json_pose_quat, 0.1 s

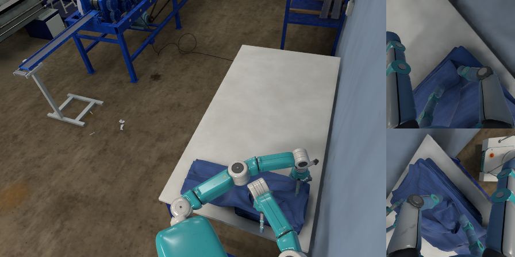R 406 95 198, 22 -9 -97, -66 72 -21, 39, tips 0 -26 123, 93 0 111, 0 27 123, -96 0 109. L 683 205 98, 16 -2 -99, 67 -73 12, 35, tips 0 24 123, 92 0 112, 0 -24 123, -92 0 112. Base. Camera -13 -364 1425, 20 65 -74, 91 -40 -11
{"right": {"position": [0.406, 0.095, 0.198], "rotation": [0.087, -0.362, 0.924, -0.081], "gripper": 0.039, "thumb": [0.000, -0.026, 0.123], "index": [0.093, 0.000, 0.111], "middle": [0.000, 0.027, 0.123], "ring": [-0.096, 0.000, 0.109]}, "left": {"position": [0.683, 0.205, 0.098], "rotation": [0.037, 0.928, 0.364, 0.070], "gripper": 0.035, "thumb": [0.000, 0.024, 0.123], "index": [0.092, 0.000, 0.112], "middle": [0.000, -0.024, 0.123], "ring": [-0.092, 0.000, 0.112]}, "base": [0.000, 0.000, 0.000]}

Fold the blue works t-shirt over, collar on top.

{"right": {"gripper": 0.040, "index": [0.096, 0.000, 0.108], "middle": [0.000, 0.027, 0.124], "ring": [-0.095, 0.000, 0.109]}, "left": {"position": [0.683, 0.204, 0.092], "rotation": [0.030, 0.927, 0.367, 0.064], "index": [0.096, 0.000, 0.108], "middle": [0.000, -0.025, 0.123], "ring": [-0.096, 0.000, 0.108]}}
